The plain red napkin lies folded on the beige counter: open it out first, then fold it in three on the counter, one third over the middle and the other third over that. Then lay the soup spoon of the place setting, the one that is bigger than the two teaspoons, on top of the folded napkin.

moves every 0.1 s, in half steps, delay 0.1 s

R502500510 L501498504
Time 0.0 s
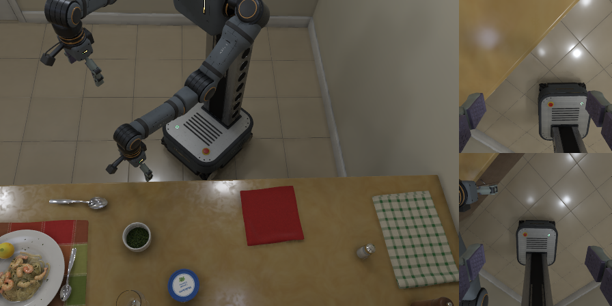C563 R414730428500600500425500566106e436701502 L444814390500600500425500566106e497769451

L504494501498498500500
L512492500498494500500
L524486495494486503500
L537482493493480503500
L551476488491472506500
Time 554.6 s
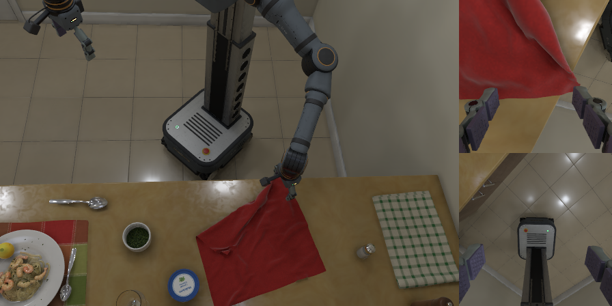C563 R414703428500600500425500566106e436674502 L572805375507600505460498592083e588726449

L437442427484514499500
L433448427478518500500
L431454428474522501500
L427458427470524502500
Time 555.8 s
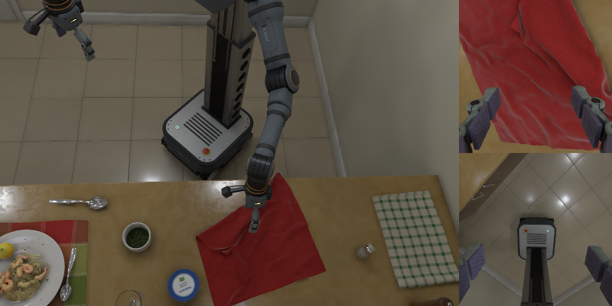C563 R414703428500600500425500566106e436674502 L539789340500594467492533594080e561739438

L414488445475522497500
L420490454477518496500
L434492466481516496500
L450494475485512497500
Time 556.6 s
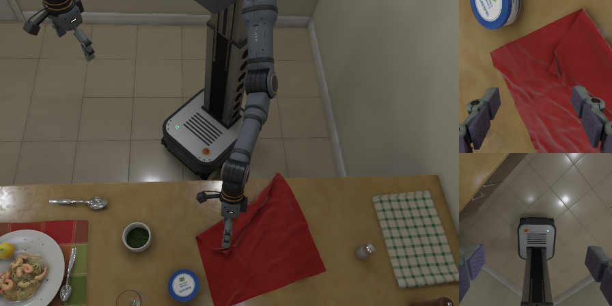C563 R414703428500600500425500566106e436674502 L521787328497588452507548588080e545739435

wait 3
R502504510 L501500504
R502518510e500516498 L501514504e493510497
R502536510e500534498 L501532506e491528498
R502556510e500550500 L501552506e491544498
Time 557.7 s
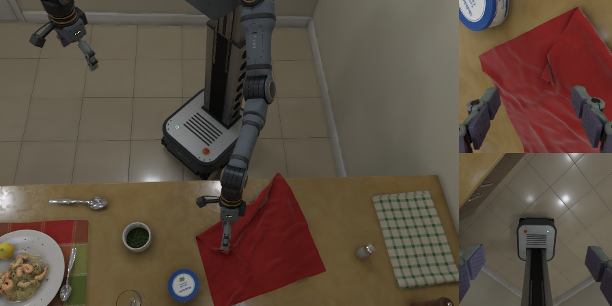C563 R414714428500600501425500566106e436682502 L521798328497588452507548587080e544748435

R502550512e498568498 L499546506e495558497
R502532512 L501528506
hold
hold
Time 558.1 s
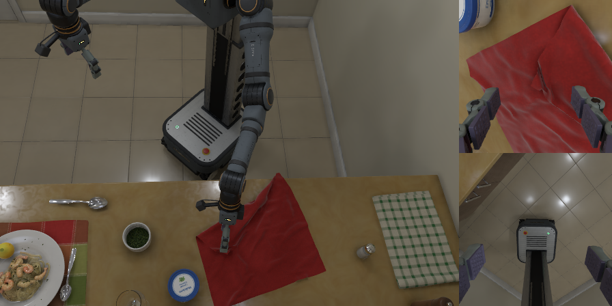C563 R414721428500600500425500566106e436691502 L521805328497588452507548587080e544757435

hold
hold
R500502510 L499498504500496502472
L498498502501490504500
L498498500500482510500
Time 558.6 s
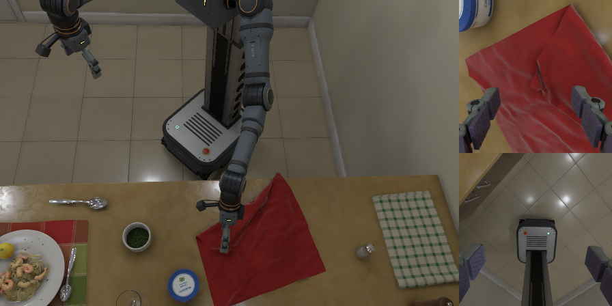C563 R414722428500600500425500566106e436692502 L521806328497588452506548588080e544758435

L498496500500476512500
L498496500501470516500
L498496500502464520500
L498496498502460522500
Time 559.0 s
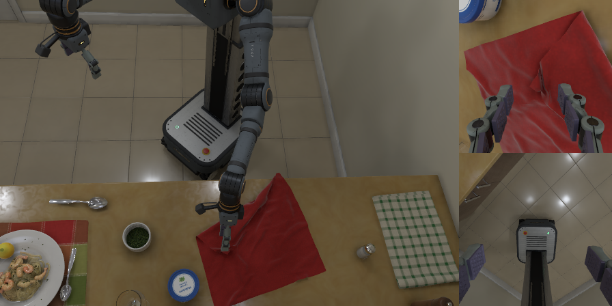C563 R414722428500600500425500566106e436692502 L521806327497588452492547588052e543757434

L498498498500458522500
L498498498500458522500
L498498500500460522500
L498498500502460522500
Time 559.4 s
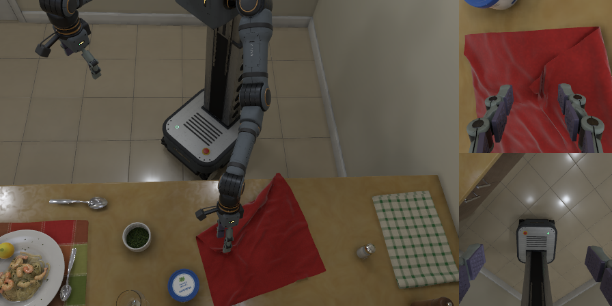C563 R413722428500600500425500566106e436692502 L521806327497588452468544584052e542756434

L498498500502460522500
L500498500502458522500
L500500500502458522500
L500500500502458522500
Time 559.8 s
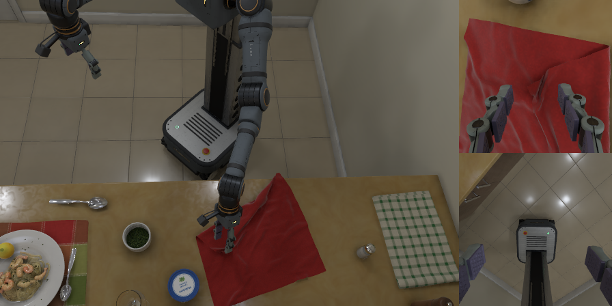C563 R414722428500600500425500566106e436692502 L520806326497588453446538575052e541755433

L500500500502458522500
L502500500502458522500
L502500500500458522500
L502500502500458522500
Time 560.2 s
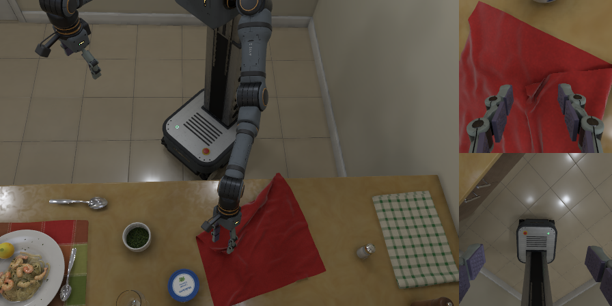C563 R413722428500600500425500566106e436692502 L520807325497588453427530561052e539754432

L501500504500458522500
L501500504502460522500
L503502504502460522500
L502504502502460522500
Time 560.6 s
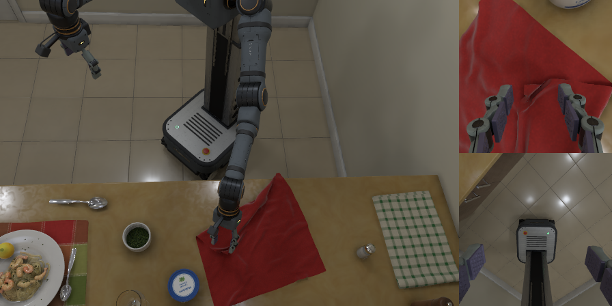C563 R414722428500600500425500566106e436692502 L521807325497588453413520544052e539753432

L502506502500458522500
L503510504500458522500
L503514504500458520500
L503516504502462520500
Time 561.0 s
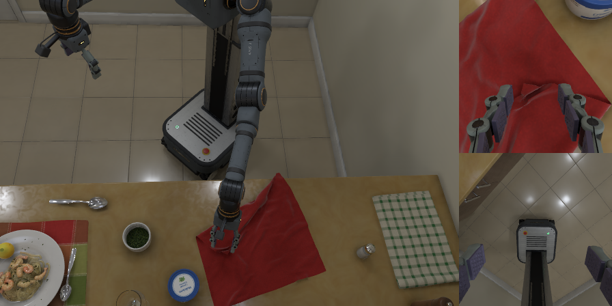C563 R413722428500600500425500566106e436692502 L521809324497588453403509524052e538752431

L501516504501466518500
L501512504501474514500
L501508506500480510500
hold
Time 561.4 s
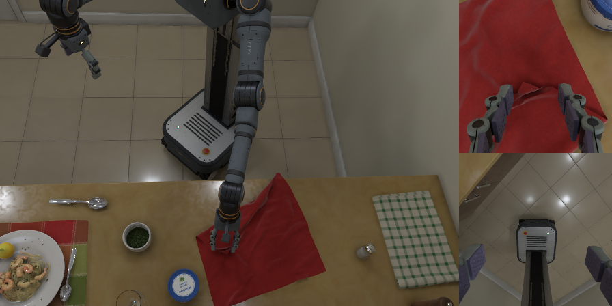C563 R413722428500600500425500566106e436692502 L521812324497588453400500507052e537751431

hold
L501498506500496502500
hold
hold
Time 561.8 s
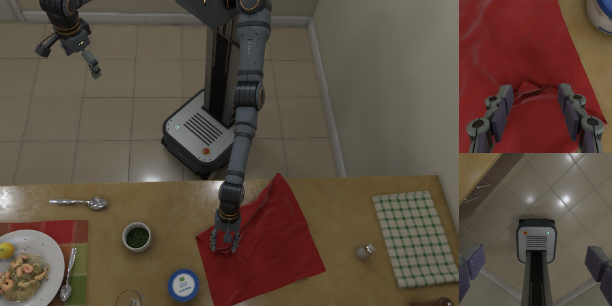C563 R414722428500600500425500566106e436692502 L521813324497588454400498503052e536751431

hold
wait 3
L502494508
L502494510
hold
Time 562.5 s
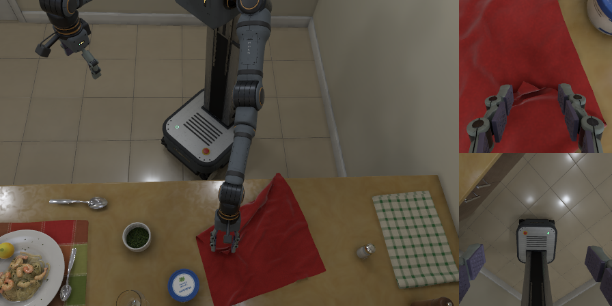C563 R414722428500600500425500566106e436692502 L521813323497589454400498503053e536750430

hold
hold
hold
L503496504498500500500
L504498501496500501500
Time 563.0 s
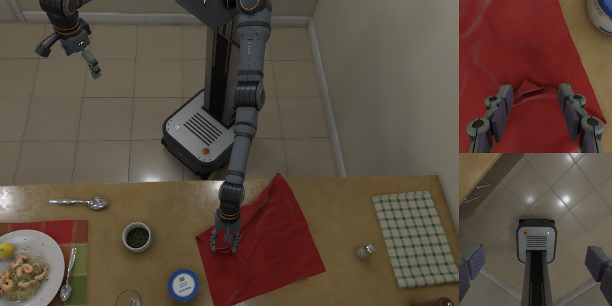C563 R414722428500600500425500566106e436692502 L521813324497589454400498502052e536751431

L507502497494500499500
L507504495492500500500
L507508495492500500500
L504510497492500500500
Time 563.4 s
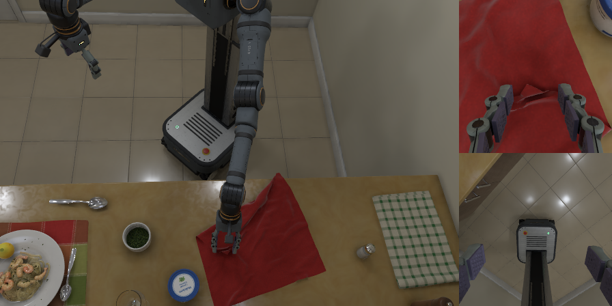C563 R414722428500600500425500566106e436692502 L522814322497587451400498503052e536750430

L503512504492500502500
L502512510
L500510512
L500508512496500501500
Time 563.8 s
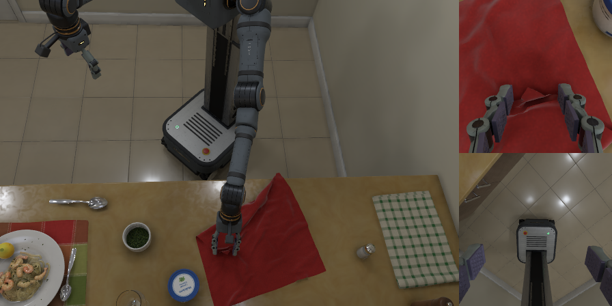C563 R413722428500600500425500566106e436692502 L523816322497586448400498503052e537752431

hold
hold
hold
hold
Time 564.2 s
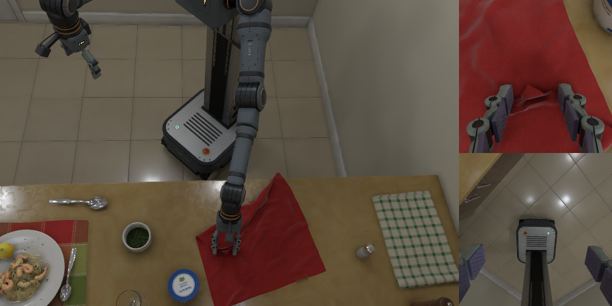C563 R414722428500600500425500566106e436692502 L523817322496585447400497503052e538754432

hold
L502494508500500500490
L502494508500500500490
L502494508500500500490
L499496506500500500490
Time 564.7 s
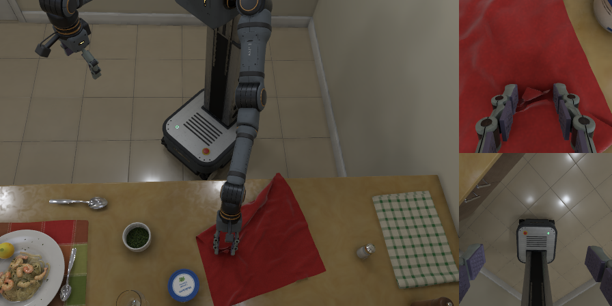C563 R414722428500600500425500566106e436692502 L523817323496585447400497503043e538754433

L499496506500500500490
L499496506500500500490
L499496506500500500490
L501496506500500500490
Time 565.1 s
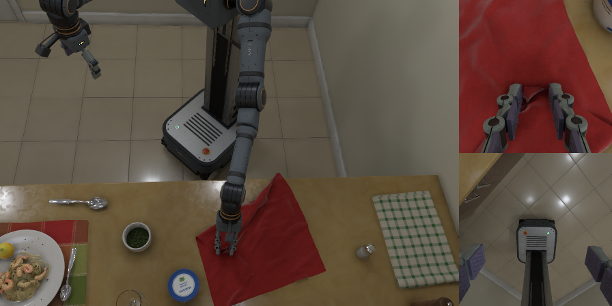C563 R413722428500600500425500566106e436692502 L522817323496585448400497503031e538754432

L501494506500500500490
hold
hold
L502496508500500500490
L500496508498500500490
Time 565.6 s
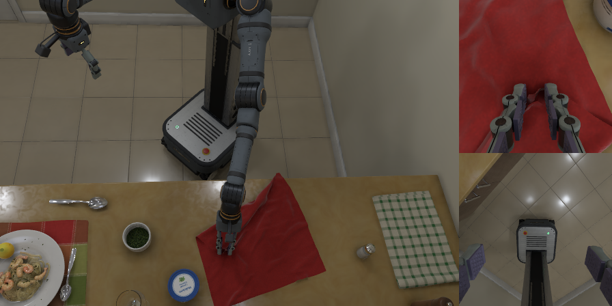C563 R414722428500600500425500566106e436692502 L523817323496585448400497503021e538754432

L499496506498500500490
L499496506498500500493
L501494504500500500495
L501496506500500500495
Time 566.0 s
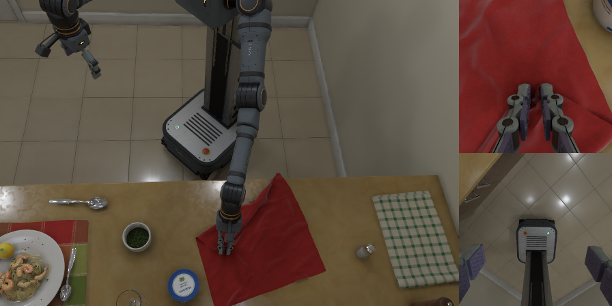C563 R414722428500600500425500566106e436692502 L523817323496585447400497503011e538755433

hold
hold
hold
L501494506500500498490
hold
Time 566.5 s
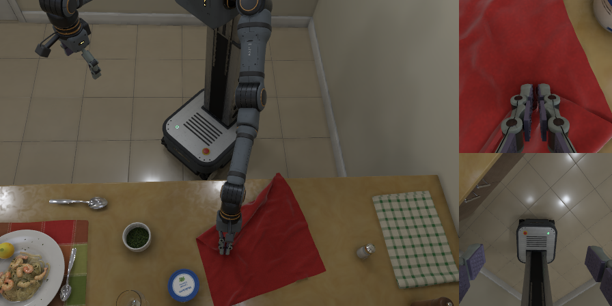C563 R413722428500600500425500566106e436692502 L523817323496585447400497503006e538754433

hold
L499496506500500500500
hold
hold
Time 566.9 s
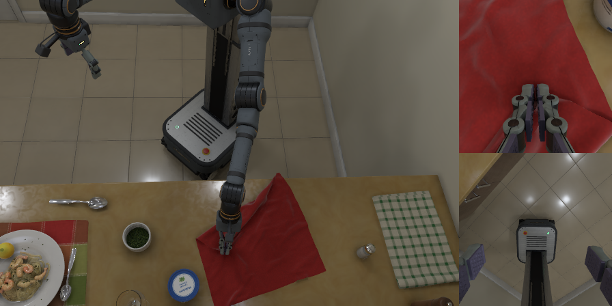C563 R413722428500600500425500566106e436692502 L523817323497585447400498503003e538754432

hold
hold
hold
hold
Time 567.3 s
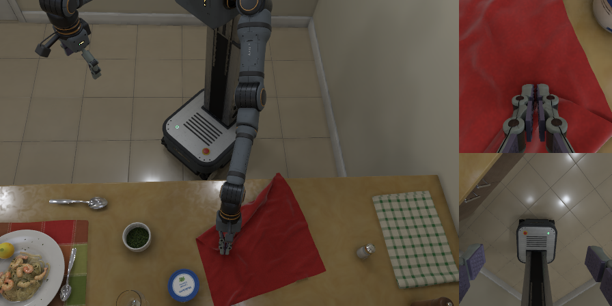C563 R413722428500600500425500566106e436692502 L522817323497585447400498503003e538754432

hold
hold
hold
hold
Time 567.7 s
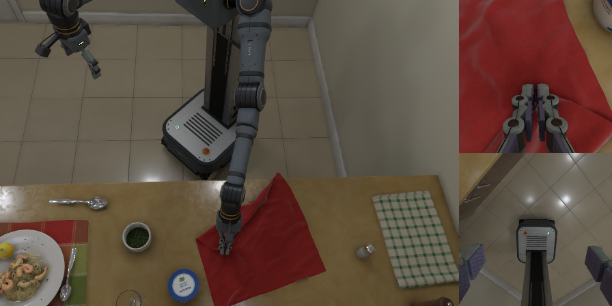C563 R414722428500600500425500566106e436692502 L523817323497585447400498503003e538754432

hold
hold
hold
hold
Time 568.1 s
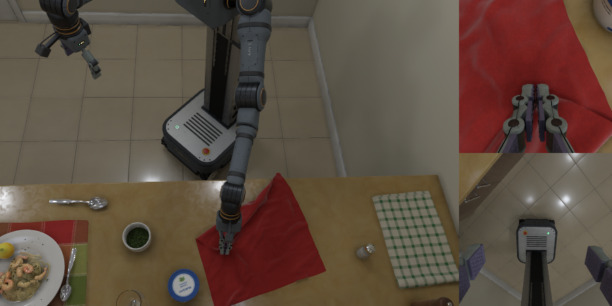C563 R414722428500600500425500566106e436692502 L523817323497585447400498503004e538754432

hold
hold
hold
hold
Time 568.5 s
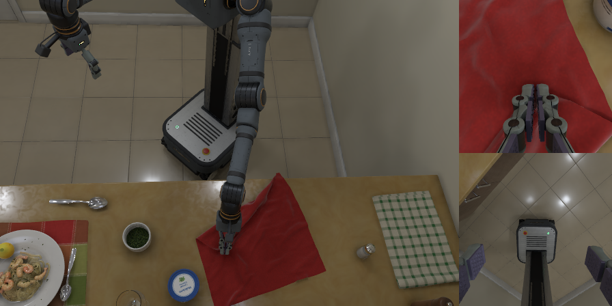C563 R414722428500600500425500566106e436692502 L523817323497585447400498503002e538754432

hold
hold
hold
hold
